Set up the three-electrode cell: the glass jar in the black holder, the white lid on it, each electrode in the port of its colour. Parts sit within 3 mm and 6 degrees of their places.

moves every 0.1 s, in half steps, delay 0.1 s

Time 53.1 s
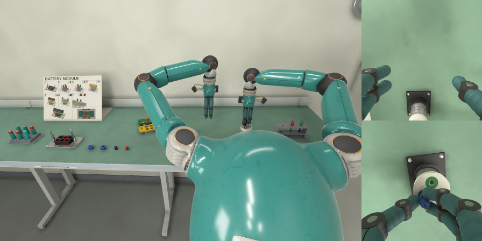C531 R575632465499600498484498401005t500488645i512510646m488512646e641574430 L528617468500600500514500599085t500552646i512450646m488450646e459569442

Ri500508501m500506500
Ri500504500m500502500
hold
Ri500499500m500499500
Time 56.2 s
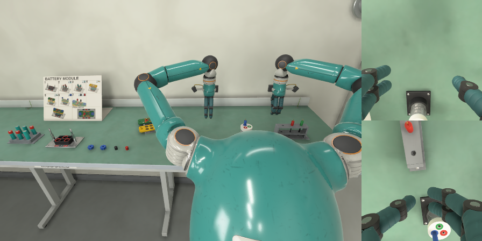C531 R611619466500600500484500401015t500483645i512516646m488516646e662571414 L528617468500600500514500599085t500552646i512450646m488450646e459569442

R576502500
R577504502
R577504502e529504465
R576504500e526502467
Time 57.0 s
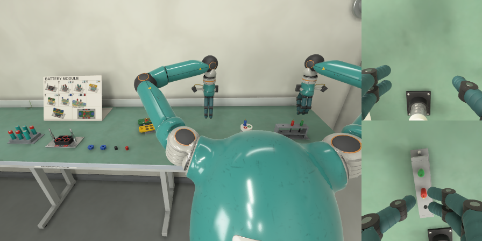C531 R643621466500600500484500401015t500483645i512516646m488516646e675574400 L528616468500600500514500599085t500552646i512450646m488450646e459569442

R524532499
R509530500
R503524501
R500514500
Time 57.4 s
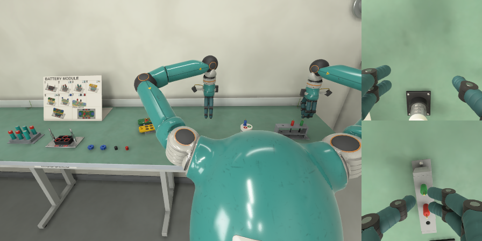C531 R649627466500600500485500401015t500483645i512516646m488516646e678576397 L528617468500600500514500599085t500552646i512450646m488450646e459569442

hold
hold
hold
R498504501
R498508501
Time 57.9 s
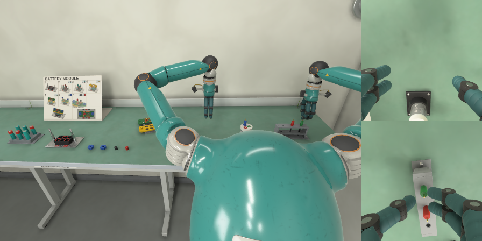C531 R648628466500600500484500401015t500483645i512516646m488516646e678576397 L528617468500600500514500599085t500552646i512450646m488450646e459569442

R498512501
R498516501
R498522501
R499524503
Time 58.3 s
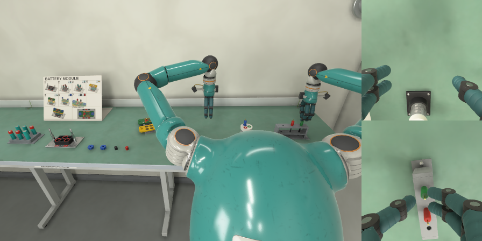C531 R648632466500600500484500401015t500483645i512516646m488516646e678578398 L528617468500600500514500599085t500552646i512450646m488450646e459569442

R499522503
R498520501
R500514500
R500510500
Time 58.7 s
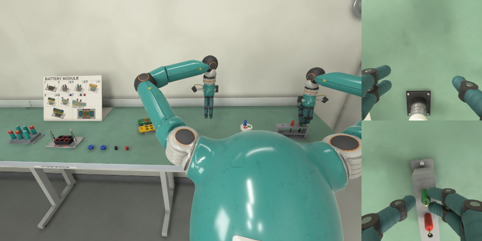C531 R648636466500600500485500401015t500483645i512516646m488516646e679579398 L528617468500600500514500599085t500552646i512450646m488450646e459569442

hold
hold
hold
R502498499t500505500i500496500m500496500
R504498498
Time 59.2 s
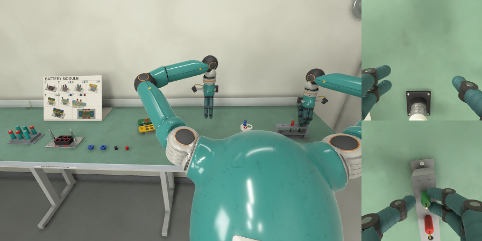C531 R648637466500600500484500401015t500483645i512516646m488516646e679579398 L528617468500600500514500599085t500552646i512450646m488450646e459569442

Ri500496500m500496500
Rt500505500i500495500m500495500
Rt500505500
Ri500495500m500495500
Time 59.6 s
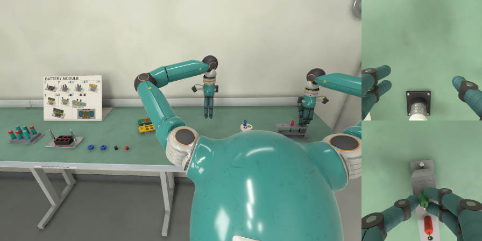C531 R648636466500600500484500401004t500489646i512511647m488511647e679579398 L528617468500600500514500599085t500552646i512450646m488450646e459569442

Rt500501499i500499499m500499499
Rt500504497i500496498m500496498
Rt500508496i500494497m500494497
Rt500510495m500493497
